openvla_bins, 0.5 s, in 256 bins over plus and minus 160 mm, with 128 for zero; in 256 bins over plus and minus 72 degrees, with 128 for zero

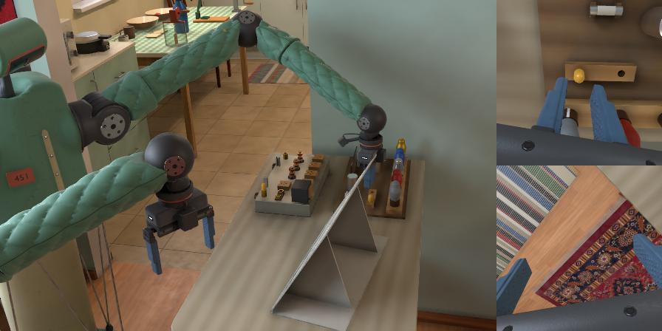R -125 171 1136, 7 89 44, 78 -32 53, 110. L 377 50 1827, 6 89 44, 47 -42 78, 26. Base. Camera 972, -8 -89 -44

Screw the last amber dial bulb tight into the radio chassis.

127 128 128 128 128 128 255 130 133 131 128 125 127 60 128 128 128
